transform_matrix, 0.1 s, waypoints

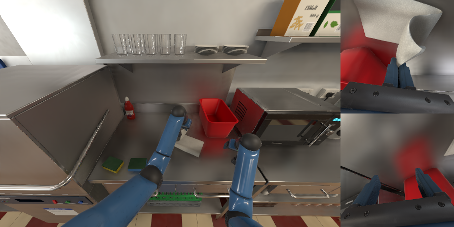R 559 -374 90, 49 -16 -86, 40 91 6, 79. L 692 -97 142, 43 -26 -86, 47 88 -3, 7. Camera 118 0 664, 82 1 -58, 1 -100 0
right matrix: -0.773 0.403 0.489 0.559 0.377 0.913 -0.157 -0.374 -0.510 0.064 -0.858 0.090; gripper: 0.079
left matrix: -0.772 0.469 0.429 0.692 0.392 0.882 -0.261 -0.097 -0.501 -0.033 -0.865 0.142; gripper: 0.007

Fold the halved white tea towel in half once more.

right matrix: -0.773 0.406 0.488 0.560 0.380 0.912 -0.157 -0.374 -0.508 0.064 -0.859 0.090
left matrix: -0.774 0.465 0.429 0.685 0.389 0.885 -0.257 -0.108 -0.499 -0.032 -0.866 0.128; gripper: 0.006
